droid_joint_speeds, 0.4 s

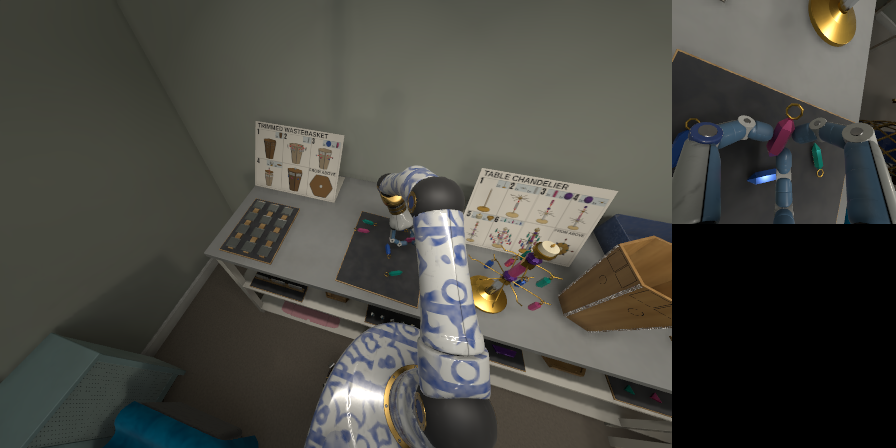R joints -19 57 3 76 -29 73 -136, 541 71 899, -18 -53 -83, -98 16 11, 24, tips 0 -22 132, 15 9 131, -17 10 132. Torso joints 589. Base. Head 20 52. Camera 11 177 1607, 58 21 -79, 34 -94 0

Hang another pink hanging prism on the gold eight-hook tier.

[-0.12, 0.32, -0.51, -0.15, -0.30, 0.49, 0.21, 0.85, 0.000, 0.000, 0.000, 0.000, 0.000, 0.000, 0.000, 0.000, 0.000, 0.002, 0.000, 0.000, 0.000, 0.00, 0.00]
